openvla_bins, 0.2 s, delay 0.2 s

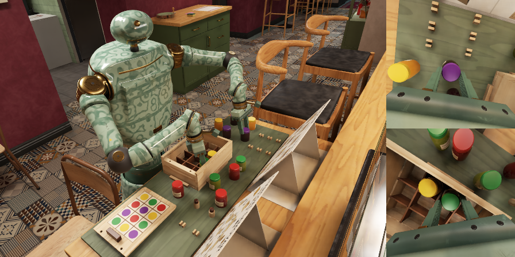R 44 135 1127, 27 79 55, 12 54 -83, 46. L 252 4 1315, 22 88 42, -62 46 -63, 41. Base. Camera 813, -7 -83 -55

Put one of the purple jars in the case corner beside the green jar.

127 119 111 128 128 128 134 110 118 99 129 143 137 72 128 128 128
